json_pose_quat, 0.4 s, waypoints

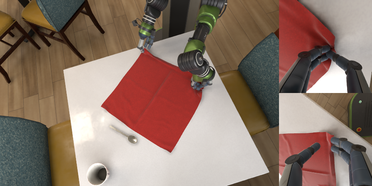R 388 2 52, 23 -3 -97, -97 10 -23, 24, tips 0 -21 146, 12 21 147, -12 20 146. L 453 323 16, 1 -2 -100, -44 90 -2, 0, tips 0 10 143, 12 2 145, -12 1 145. Camera 886 342 879, -29 -27 -92, -48 87 -10
{"right": {"position": [0.388, 0.002, 0.052], "rotation": [0.077, -0.665, 0.738, -0.087], "gripper": 0.024, "thumb": [0.000, -0.021, 0.146], "index": [0.012, 0.021, 0.147], "middle": [-0.012, 0.020, 0.146]}, "left": {"position": [0.453, 0.323, 0.016], "rotation": [0.001, -0.223, 0.975, -0.009], "gripper": 0.000, "thumb": [0.000, 0.010, 0.143], "index": [0.012, 0.002, 0.145], "middle": [-0.012, 0.001, 0.145]}}

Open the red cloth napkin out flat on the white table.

{"right": {"position": [0.419, 0.001, 0.064], "rotation": [0.000, -0.669, 0.743, -0.002], "index": [0.012, 0.021, 0.146], "middle": [-0.012, 0.021, 0.147]}, "left": {"position": [0.453, 0.323, 0.014], "rotation": [0.001, -0.224, 0.975, -0.003], "thumb": [0.000, -0.016, 0.127], "index": [0.012, 0.024, 0.131], "middle": [-0.012, 0.022, 0.133]}}
